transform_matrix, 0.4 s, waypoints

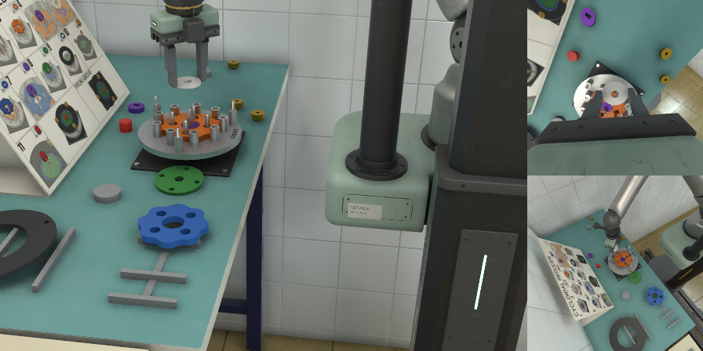R 195 489 112, 0 0 -100, 63 -78 0, 46. Camera -1028 182 614, 86 12 -49, 14 -99 1
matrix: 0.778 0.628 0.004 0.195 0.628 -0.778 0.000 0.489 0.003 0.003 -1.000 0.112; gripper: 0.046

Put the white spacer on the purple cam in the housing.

matrix: 0.764 0.645 -0.001 0.126 0.645 -0.764 0.003 0.471 0.001 -0.004 -1.000 0.108; gripper: 0.036
